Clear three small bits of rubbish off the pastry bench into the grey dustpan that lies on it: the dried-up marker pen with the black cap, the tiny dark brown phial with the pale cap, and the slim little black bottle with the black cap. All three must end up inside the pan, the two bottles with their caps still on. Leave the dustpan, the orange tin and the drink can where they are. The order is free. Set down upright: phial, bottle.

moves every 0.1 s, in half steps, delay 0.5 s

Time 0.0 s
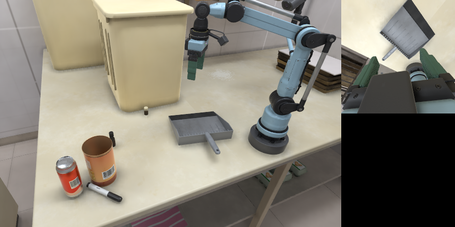C535 R525591446499600501537500593094

hold
R498502496
R495504492500500502500
R487508481502500504500
R482514472502500506500
R473522460503500510500
R466530451503500514496
R459534441505500516500
R451536434505500516491
R450536428505500518500
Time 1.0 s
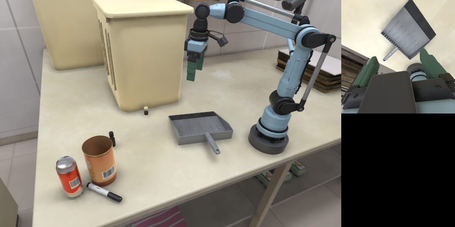C535 R524592444497600501537500593094

R450536426504500520494
R452534424504500520500
R450532420505500518495
R450532420505500518500
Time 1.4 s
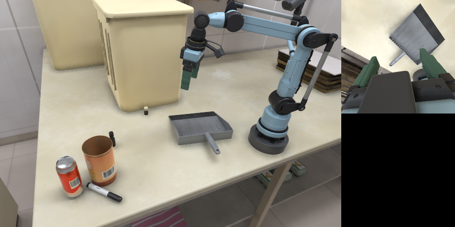C535 R518597435489599504537501593091

R450534420505500518495
R450534422504500520500
R450534424504500520495
R448534424503500518500
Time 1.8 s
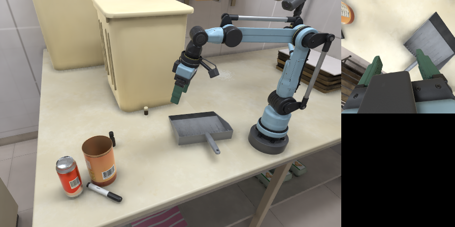C535 R508604421477597507537502593079

R446536425503502518495
R446540423505502518500
R450544424505500518494
R450546424505500518500
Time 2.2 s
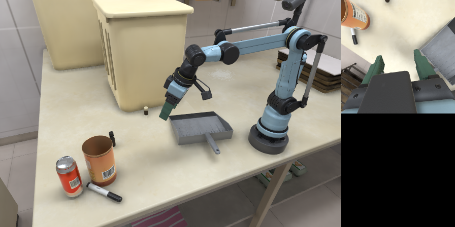C535 R499611406465593511537503593069

R452544428505500518495
R451544430505500518500
R453544434503500516496
R451550438503502516500
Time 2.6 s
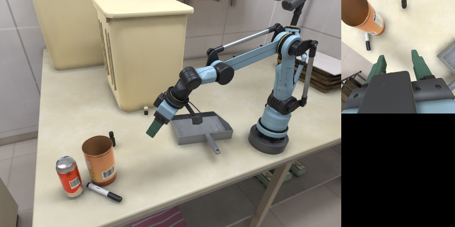C535 R489617391454588514537505593059

R451558440503502514500
R454562450503500512500
R459562459503500510500
R466552471501500510500
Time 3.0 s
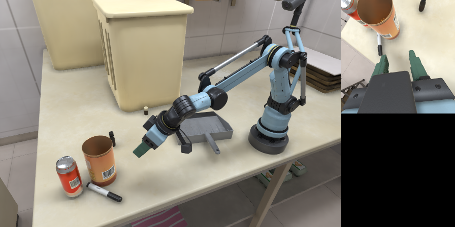C535 R479626377444581517537506593048

R472544478501500508500
R479532484
R485520489500500502500
R491510493
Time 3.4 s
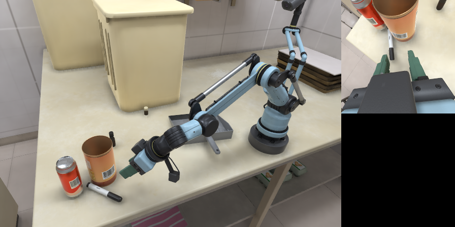C535 R470637365437575519537508592044

hold
hold
hold
R500504500500500500497
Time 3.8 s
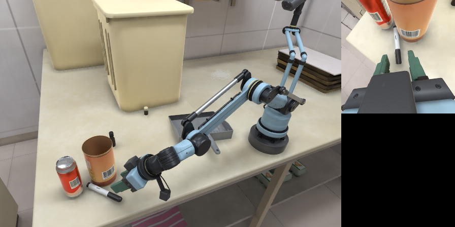C535 R464646360433571520537509593044

R498508500500500500496
R494514500
R490522503502500500497
R486532505
R482538505502502500500
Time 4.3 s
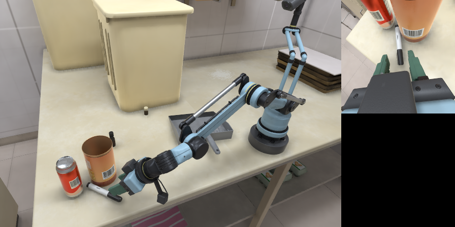C535 R463647359432571520537509592044

R480540504
R482538505
R484532505
R488526503
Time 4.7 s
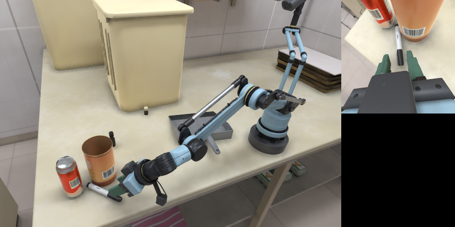C535 R462650359432571520537509592038

R492518501500502500500
R496512500
hold
hold
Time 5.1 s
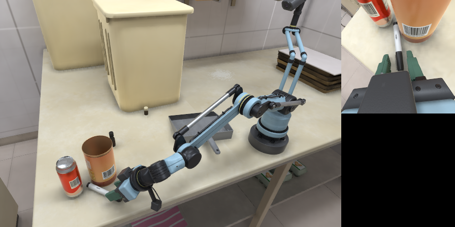C535 R458657360433571522538508592038

hold
R500500500500500500495
hold
hold
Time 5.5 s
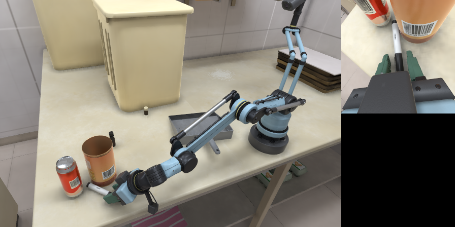C535 R456661361433571522539508592038

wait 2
R500500500500500500495
hold
R500500500500500500495
hold
R500500500500500500495
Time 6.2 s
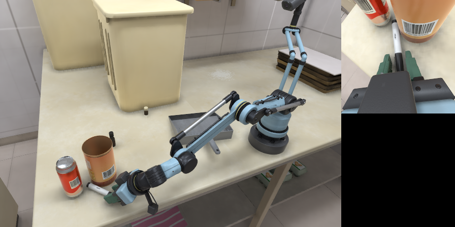C535 R456661361433571522539508592033

hold
R500500500500500500495
hold
hold
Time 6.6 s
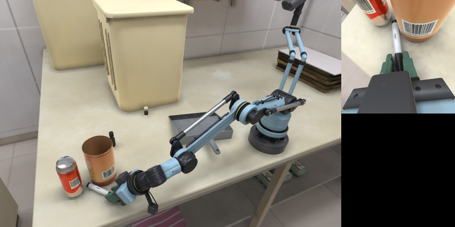C535 R456661361433571522539508592023

hold
hold
R504494498
R508488495500498500500
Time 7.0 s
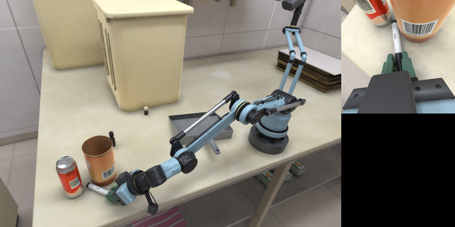C535 R456661361433571522539508592019

R515476489
R519464483
R530448478502496500500
R540436477502492500500
R556432482500486500500
R567432495500482500500
R577438520500480498500
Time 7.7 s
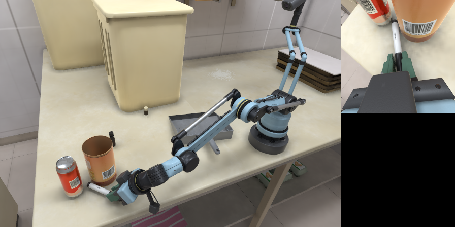C535 R458659360433571522538508592019

R579448540500484498500
R575458560500486498500
R569466572500486500500
R560476583500484500500
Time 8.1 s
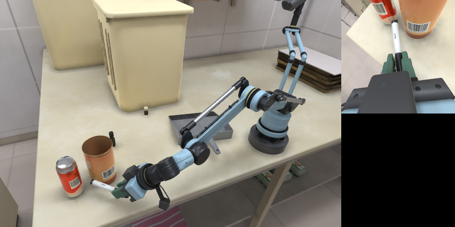C535 R465648356432570519533508594019

R555484591500480500500
R549490592500478500500
R545492594502478500500
R541492596502478500500
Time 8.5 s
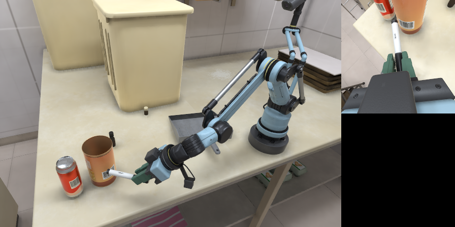C535 R480637362430571510522508597019

R539492595500478498500
R539494595500476498500
R539494595500476500500
R535494595502476500500
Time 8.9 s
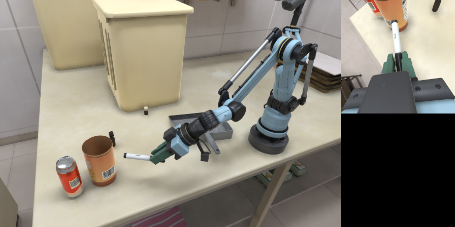C535 R491633378429571500509508599019

R533496595502474500500
R533496595502472500500
R535498595500472500500
R539500595500472500500
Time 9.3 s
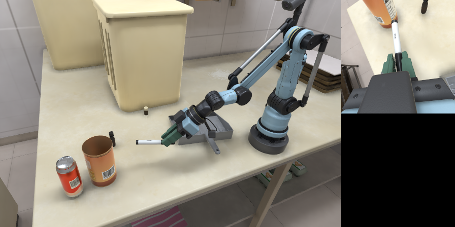C535 R499632397430571490493508599019

R545502592502470500500
R549506586502468500500
R550512578502468500500
R551518570500468500500
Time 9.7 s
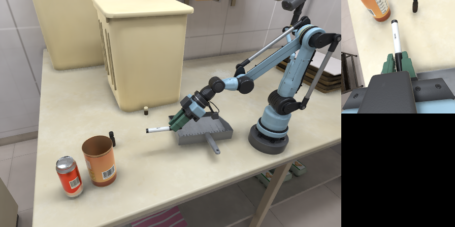C535 R506631415433571478476508597019

R551522562500468498500
R554522556502466498500
R556524551502466498500
R558530549500466498500
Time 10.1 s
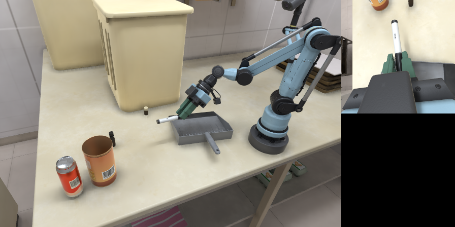C535 R515631433438571465458508590019

R556536549500468498500
R551546540500470498500
R546554530502474498500
R533558515502482498500
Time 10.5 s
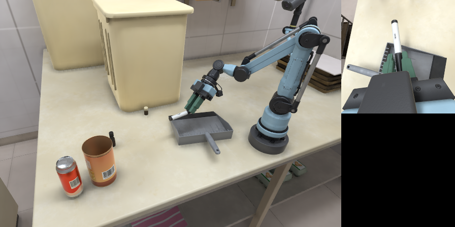C535 R525635446447570453440507579019

R520554506502490498500
R510540499
R504524498500498498500
R502512498
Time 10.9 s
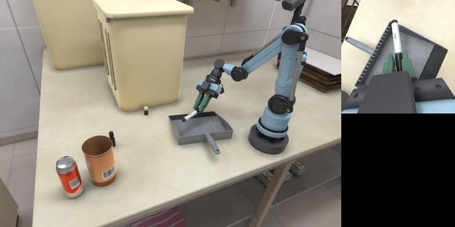C535 R536641455457570443424507565019

hold
hold
hold
R500502500
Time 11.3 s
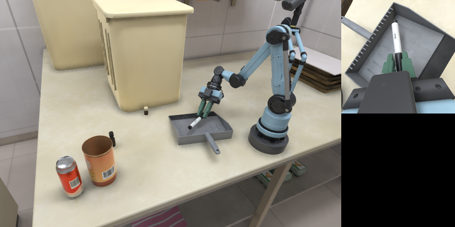C535 R540651457462571440419507559019

R500506500
R500510500
R500514500
R500522500
R502528500
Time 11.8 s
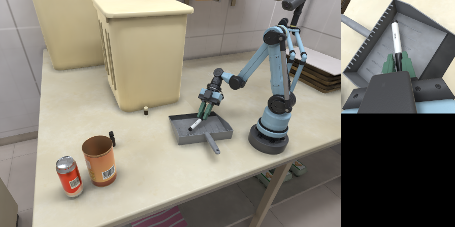C535 R541652457463571440419507558019

R502526502
R502520502
R500512500
R500508500
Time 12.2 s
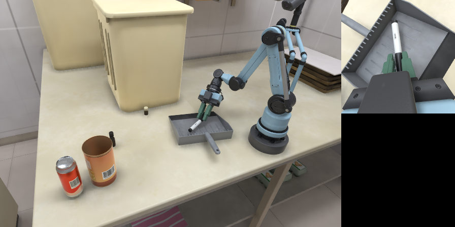C535 R541654457463571440419507558019

R500504500
R500502500
hold
hold
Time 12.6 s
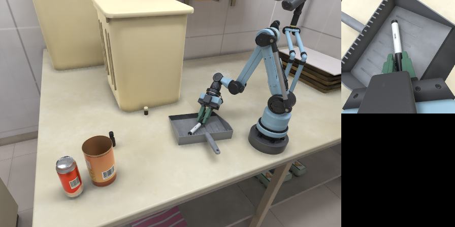C535 R541659457463571440419507558019

R500500500500500500521
hold
hold
hold
hold
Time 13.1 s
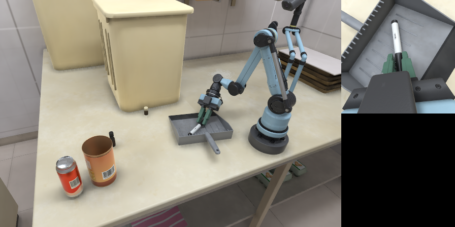C535 R541660457463571440419507558019

hold
hold
hold
R500494500
R500484500
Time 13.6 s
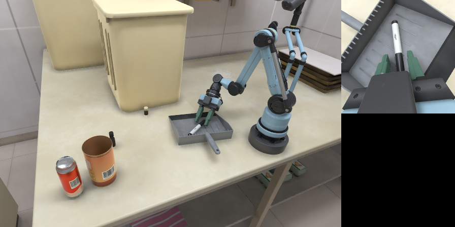C535 R541660457463571440419507558040

R496468500500504500500
R492454499502506500500
R488440499502510498500
R484434501502516498500
R472440502504526496500
R462456503506532496500
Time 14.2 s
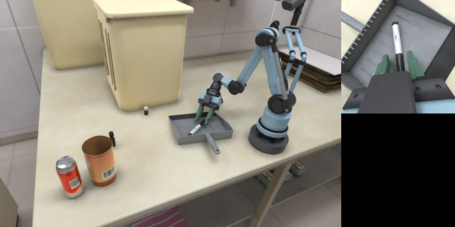C535 R541658457463571440419507558040

R454470504506536496500
R453480506506538496500
R456484504506538496500
R456488502506538494500
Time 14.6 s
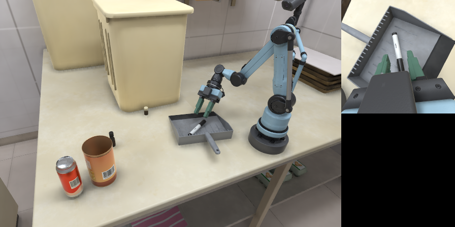C535 R538647457459572444424507565040

R456490502504538494500
R454494504504538494500
R454494504504538494500
R456494504504538494500
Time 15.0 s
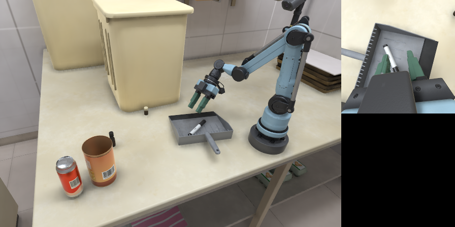C535 R529641458450576459442506582040

R456494504505538492500
R455494506503538492503
R453496508502538494500
R453498510502538494504
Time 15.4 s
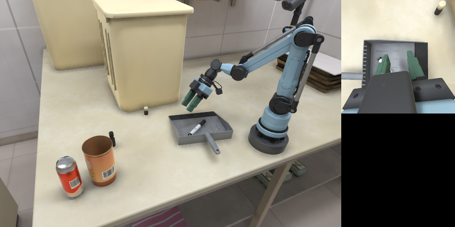C535 R520639458445579475465505593040

R455500510502538494500
R457500511500538494500
R457504515500538494500
R455506516500538494500
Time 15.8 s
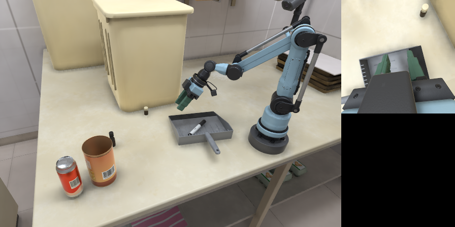C535 R511638460445583491490504599040

R454510520498538494500
R454514522498538494500
R454518526498538494500
R454520528498538494500
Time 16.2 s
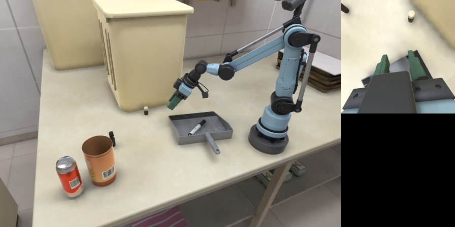C535 R502638462448585506515502599044

R452524528498538496500
R450526528498538496500
R450526526498536496500
R456522527498532496500
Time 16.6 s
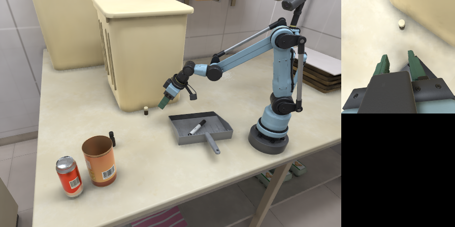C535 R493641466455587518540501592044

R462520521498526498500
R471516516498520498500
R479510510500514500500
R489506507500510500500
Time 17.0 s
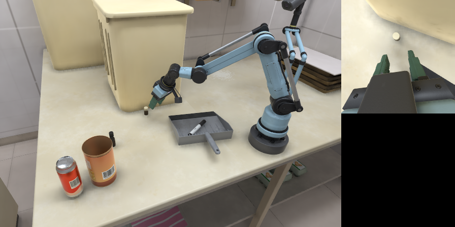C535 R484645472464589528562501579044

hold
hold
hold
R500502500
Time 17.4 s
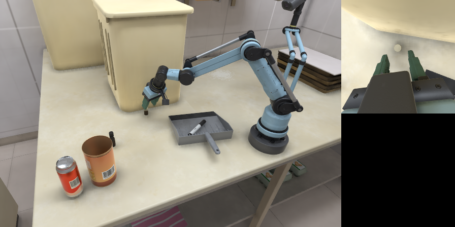C535 R477649476471590532574500567044

R500506502500500500497
R498514506
R495520508
R493528509
R491534509500500500495
R489536511500500500497
